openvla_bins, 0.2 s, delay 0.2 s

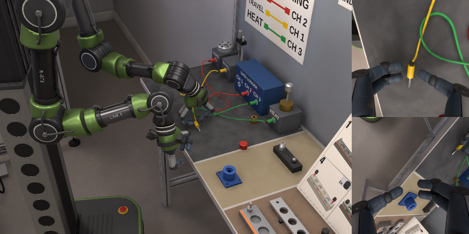R 29 125 1357, 41 51 76, 27 -86 43, 26, tips 0 -22 130, 12 21 130, -12 21 130. L 76 22 1589, 2 79 61, 96 -18 21, 26, tips 0 22 130, 12 -21 131, -12 -21 130. Base. Camera 989, -2 -80 -60

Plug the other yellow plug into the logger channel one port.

128 128 128 128 128 128 53 128 128 128 128 128 128 128 128 128 128 129 128 128 128 128 53 128 128 128 128 128 128 128 128 128 128 128 128
